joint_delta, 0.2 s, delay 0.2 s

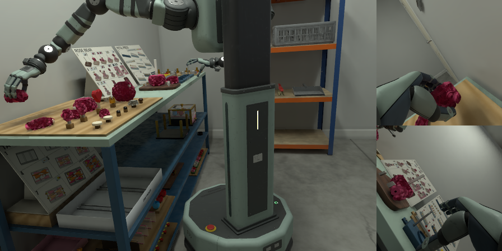R joints 58 17 48 3 -76 -32 -47, 639 -137 863, 45 64 -62, 24 59 77, 81, tips 13 -10 103, 18 89 104, 3 89 105, -11 90 102. L joints 125 57 -34 66 45 -8 65, 174 815 894, -2 40 -92, 79 -56 -26, 45, tips 13 -9 104, 18 -66 106, 3 -66 105, -10 -64 102. Torso joints 709. Base. Camera -986 681 1026, 87 -40 -28, -44 -90 -7

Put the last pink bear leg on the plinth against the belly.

R499498498494499500505500t500500500 L664396431743497629520485t500481497i500511499m500506499r500503499 T499 B500500500
